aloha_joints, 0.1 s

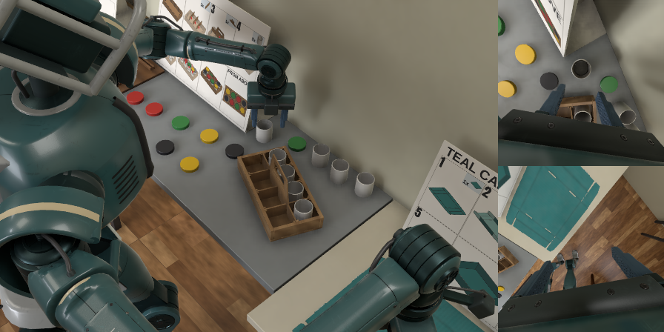R joints 95 55 -75 84 -89 108 -150, 500 -344 343, 0 0 -100, 0 -100 0, 110. L joints 26 57 -32 104 54 -100 113, 411 387 95, -1 15 -99, 100 -7 -3, 58. Torso joints 440. Base. Camera 269 -727 1124, 6 68 -73, 100 -8 1
[0.451, 0.999, -0.555, 1.810, 0.942, -1.743, 1.976, 0.53, 1.650, 0.953, -1.316, 1.472, -1.554, 1.893, -2.612, 1.00, 0.440, 0.000, 0.000, 0.000]

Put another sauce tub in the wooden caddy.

[0.446, 1.014, -0.549, 1.796, 0.945, -1.747, 2.122, 0.53, 1.654, 0.951, -1.315, 1.470, -1.553, 1.897, -2.612, 1.00, 0.438, 0.000, 0.000, 0.000]
